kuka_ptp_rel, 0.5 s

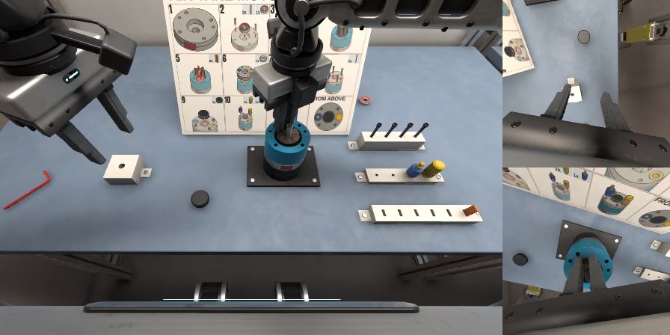R joints 96 26 -97 103 -86 85 48, 410 -61 123, 0 0 -100, 49 -87 0, 11. L joints 109 59 -94 132 -75 92 -38, 313 199 192, 0 0 -100, -93 36 0, 50. Torso joints 376. Base. Head 0 57. Camera 110 0 436, 54 0 -84, 0 -100 0

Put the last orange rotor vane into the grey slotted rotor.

R: PTP_REL {A1 2.77, A2 0.55, A3 2.32, A4 0.14, A5 3.18, A6 2.94, A7 -0.36}
R: GRIP(12.7)
